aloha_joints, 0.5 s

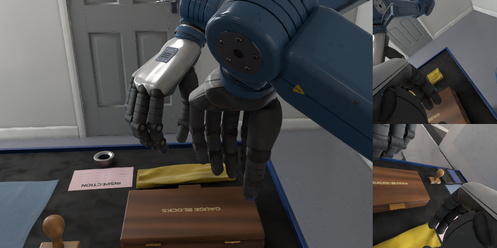R joints 55 13 -56 99 42 -79 23, 723 144 86, 0 5 -100, 73 69 4, 36, tips 21 38 177, 29 95 178, 6 95 178, -18 96 173, -39 99 155. L joints 33 52 -14 107 96 -99 -51, 608 360 132, 0 0 -100, -4 100 0, 36, tips 21 -38 176, 30 -95 178, 6 -95 178, -18 -96 173, -39 -99 155. Torso joints 468. Camera 702 854 453, -1 -90 -43, -100 3 -2
[0.579, 0.903, -0.242, 1.866, 1.668, -1.735, -0.890, 0.26, 0.021, -0.038, 0.176, 0.030, -0.095, 0.178, 0.006, -0.095, 0.178, -0.018, -0.096, 0.173, -0.039, -0.099, 0.155, 0.961, 0.222, -0.972, 1.724, 0.741, -1.375, 0.398, 0.26, 0.021, 0.038, 0.177, 0.029, 0.095, 0.178, 0.006, 0.095, 0.178, -0.018, 0.096, 0.173, -0.039, 0.099, 0.155, 0.468]

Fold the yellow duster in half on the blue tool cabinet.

[0.582, 0.906, -0.246, 1.864, 1.666, -1.741, -0.889, 0.27, 0.021, -0.037, 0.176, 0.030, -0.095, 0.178, 0.006, -0.095, 0.178, -0.018, -0.096, 0.173, -0.039, -0.099, 0.155, 0.888, 0.180, -1.014, 1.875, 0.455, -1.594, 0.812, 0.26, 0.021, 0.038, 0.177, 0.029, 0.095, 0.178, 0.006, 0.095, 0.178, -0.018, 0.096, 0.173, -0.039, 0.099, 0.155, 0.468]
